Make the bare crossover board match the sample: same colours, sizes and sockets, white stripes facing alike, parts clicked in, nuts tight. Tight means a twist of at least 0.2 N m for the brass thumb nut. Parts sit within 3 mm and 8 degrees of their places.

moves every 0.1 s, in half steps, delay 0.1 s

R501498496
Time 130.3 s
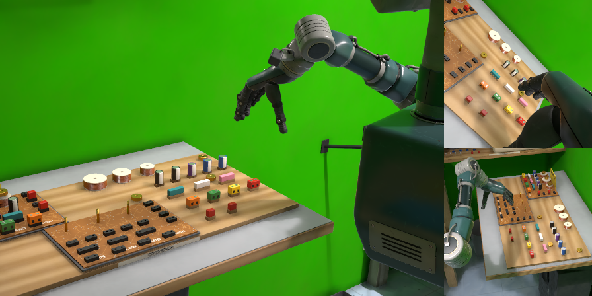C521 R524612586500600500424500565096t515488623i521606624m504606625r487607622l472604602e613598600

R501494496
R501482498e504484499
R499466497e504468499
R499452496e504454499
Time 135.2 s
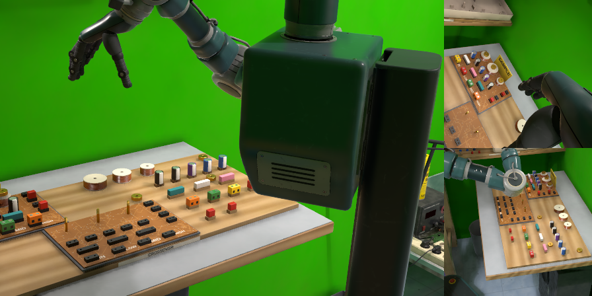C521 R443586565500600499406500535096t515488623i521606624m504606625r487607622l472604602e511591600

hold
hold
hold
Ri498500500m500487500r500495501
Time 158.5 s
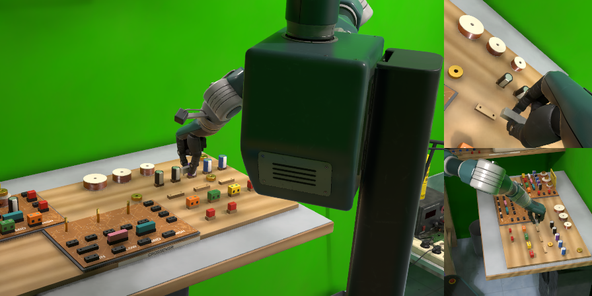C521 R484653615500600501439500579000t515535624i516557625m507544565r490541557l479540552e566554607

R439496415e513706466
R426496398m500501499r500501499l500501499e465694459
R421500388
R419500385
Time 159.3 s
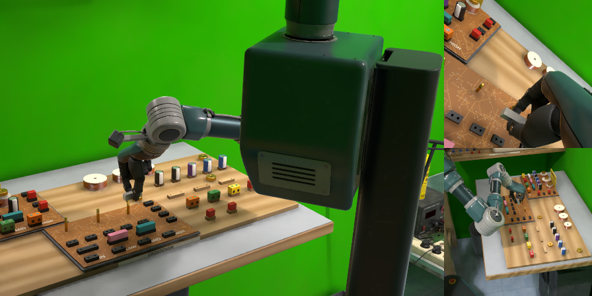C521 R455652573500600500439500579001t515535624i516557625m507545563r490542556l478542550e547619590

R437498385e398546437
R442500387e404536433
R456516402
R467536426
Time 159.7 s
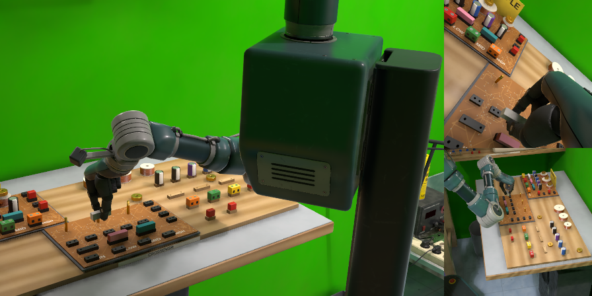C521 R442653550500600501439500579001t515535624i516557625m507545563r490542556l478542550e525629576

R483548456
R494544481
R499528496
hold
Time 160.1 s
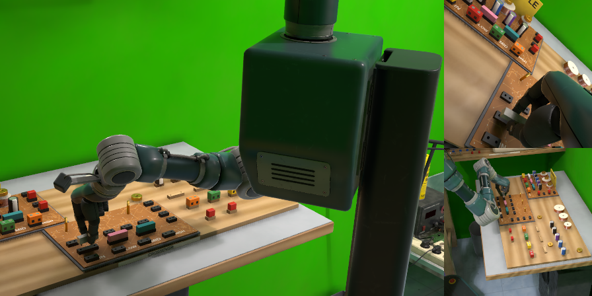C521 R439662543500600501439500579001t515535624i516557625m507545563r490542556l478542550e521633568

hold
R501498496
hold
R501500498501502503500
R501502498503506505500
R500504500
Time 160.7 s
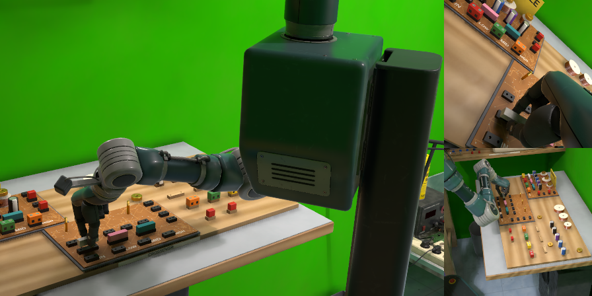C521 R439662543500600501440499580001t515535624i516557625m507545563r490542556l478542550e521634568

R502506501
R501508503
R501510498
R501510498
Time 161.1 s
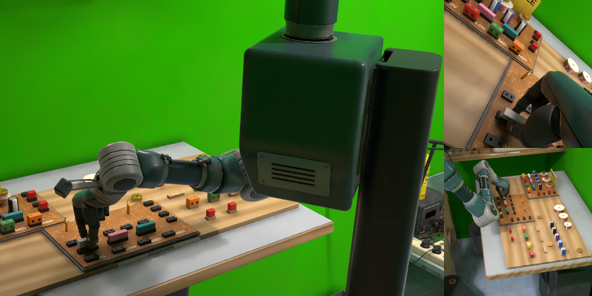C521 R439663543498600501441498581001t515535624i516556625m507545563r490542556l478542550e522634568

hold
hold
R501508498t503516495i503484494r499501500
R501514498
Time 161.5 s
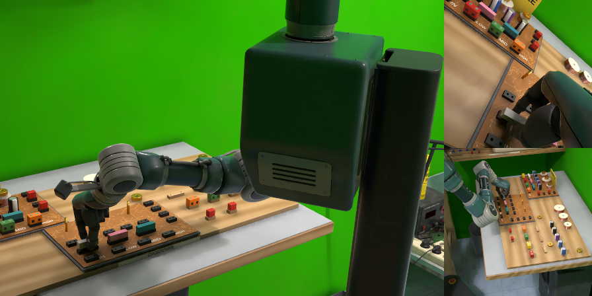C521 R438664543498600501441498581001t515535624i516556625m507545563r490542556l478542550e522634568

R501516498
R503516499
hold
hold
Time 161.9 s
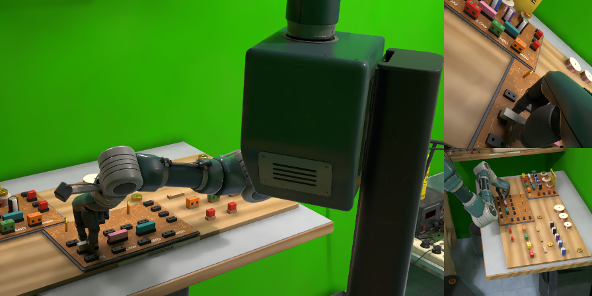C521 R438665543497600501441497581001t515535624i517556625m507545563r490543556l478542550e522635567

R501504496t502513496i501488496
R501498496t501504499i501496499
R501494496t500499500i501500500
R501490496t500498500i500501500
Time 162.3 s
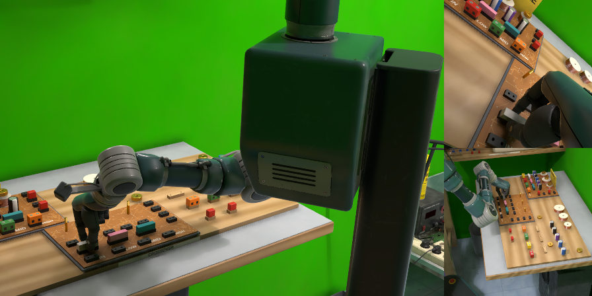C521 R438665543498600501441498581002t515534624i517557626m507545563r490543556l478542550e522635567

R501478496t500498500i500501500e491494508
R504466501t500498500i499502500e490490511
R516460522t500495500i499506499m500500502r500499501l500499501e505486525
R527460547t500497500i499507499m500501504r500499502l501497503e527480538
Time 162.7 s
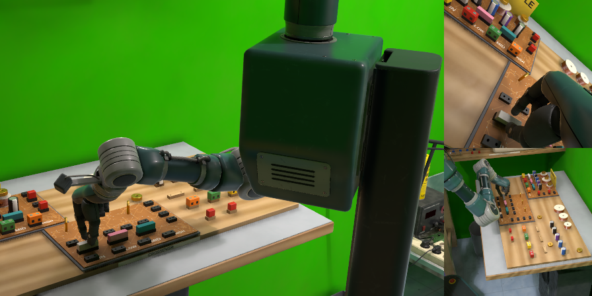C521 R439660544498600501441498581006t515531624i516559626m507545563r490543556l478542550e521634568

R546474578m500499505r500498506l500499504e559472559
R560490600m499498507r500499504l501499503e586464572
R577496607r501498504l501500506e606454576
R585494599501498498500m499501503r501498503e615440573
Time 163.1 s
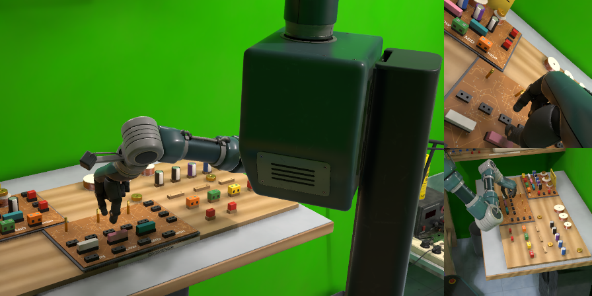C521 R449656561498600501441498581011t515529624i516565625m506544570r490541561l478540554e532628579

R597496584m500500502r500499503e621424567
R605498572499498497500m500500502l500500502
R612500562m500499503r500500502
R614498552m500500502r500501502
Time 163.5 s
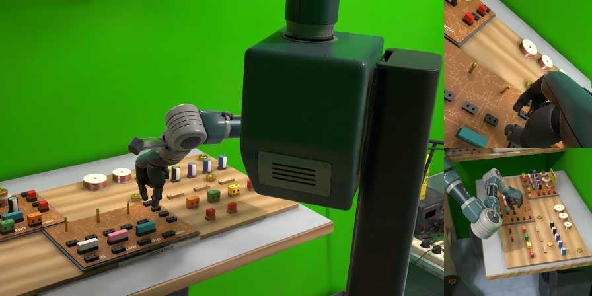C521 R469655579499600501440499580011t515529624i516566625m506543573r490539564l479539559e556614593

R605498534
R592498520
R582504512501498498500
R569524508
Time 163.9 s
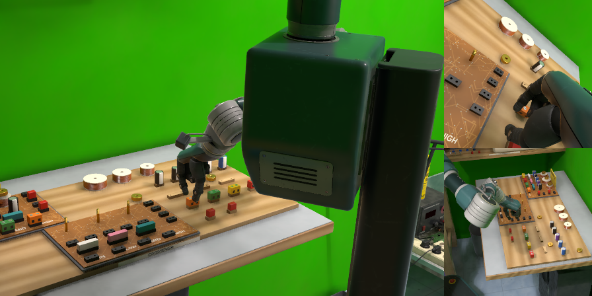C521 R490655586499600501440499580011t515529624i516566625m506543574r490540566l479539560e573583603

R553546507499498497500
R532550504
R514540502
R503524499
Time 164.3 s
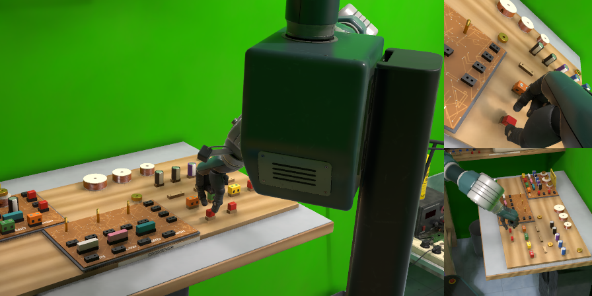C521 R499663587500600500439500579011t515529624i516566625m506543574r490540566l479539560e570567606

hold
hold
hold
R501502498
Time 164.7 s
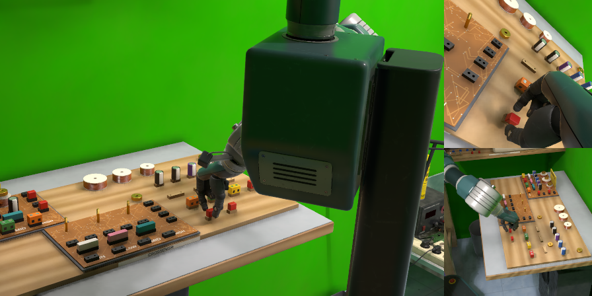C521 R499666587500600500439500579011t515529624i516566625m506543574r490540566l479539560e572571605

R501506498
hold
hold
hold
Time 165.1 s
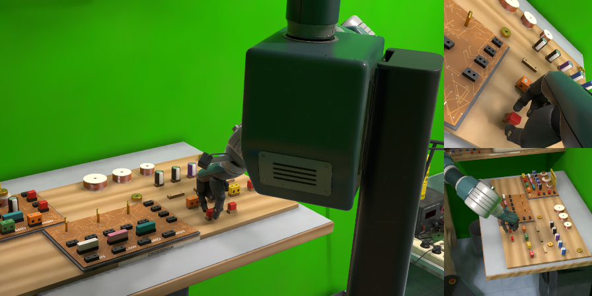C521 R499666587500600500439500579011t515529624i516566625m506543574r490540566l479539560e573572605

Rt500504500i500497500
hold
Rt500504500
Rt500504500i500497500
Rt500504500i500497500
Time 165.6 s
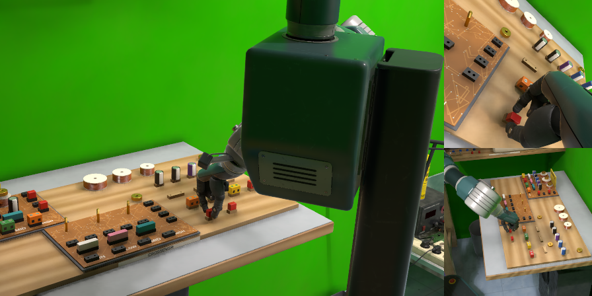C521 R499666587500600500439500579005t515533624i516563625m506543574r490540566l479539560e573572605

Rt500504500i500497500
Rt500499500i500496500
hold
R501496498t500502500i499500500
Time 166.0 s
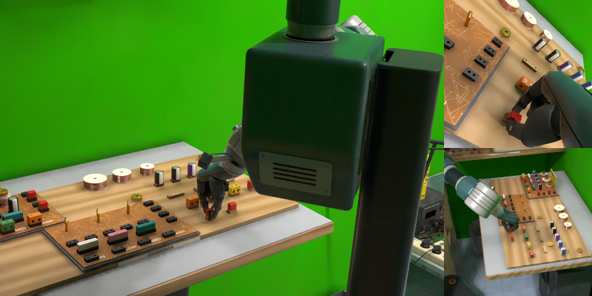C521 R499666587500600500439500579002t515534625i516560625m506543574r490540566l479539560e573572605

R501486496t501509498i501495498m500500499r500500499l500500499
R497472497t501516495i502489495m500500497r500500497l501500497
R486458498t501517494i503484494
R464460501m500500497r500500497
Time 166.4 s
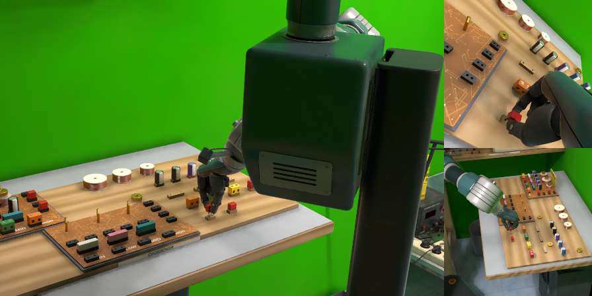C521 R499663587500600500439500579000t515537624i516559625m506544572r490540564l479539558e571568606

R436474504m500500497r500500497l501500497e526580483
R413490509m500500497e528650467
R402498510m500500497r500500497e493662462
R403500508m500500497r500500497l500500498
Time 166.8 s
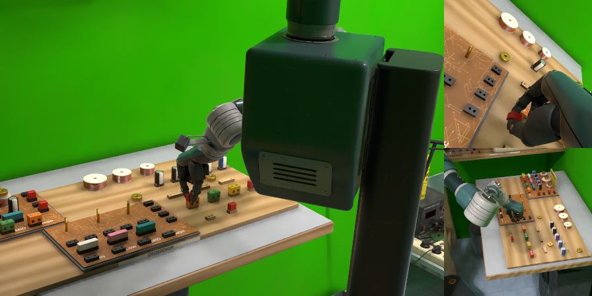C521 R485658589500600500439500579000t515537624i516558625m506544569r490540561l479539555e574582603

R414502506
R438508503t502515494m500500497r500501498l500500498
R466516502
R485518499m500500497r499501499l500501499
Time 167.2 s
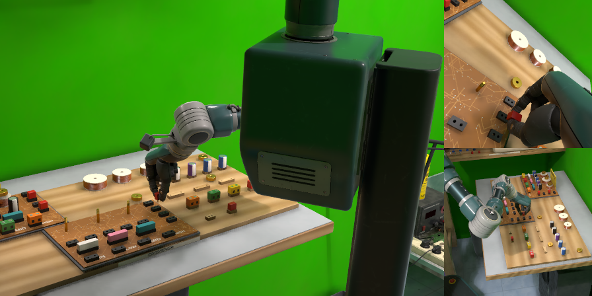C521 R469659591501600500439500579000t515537624i516558625m506544566r491540558l479539553e564604597

hold
Rm500501498r499501499l500501499
R501498498
hold
R503500499501502503500t503515495r500501499l500501499
